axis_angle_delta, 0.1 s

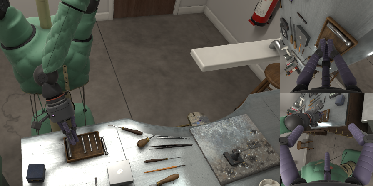R 389 -228 230, 65 58 -49, 50 -81 -29, 102. L 587 27 53, 58 21 -79, -40 -76 -51, 7. Camera 1108 7 873, -61 29 -74, 31 95 11

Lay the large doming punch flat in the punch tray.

right position: 0.0 0.0 0.0; rotation: -0.51 -0.79 0.34 0.1
left position: 0.0 0.2 0.0; rotation: -0.19 0.75 0.63 0.8; gripper: 0.9
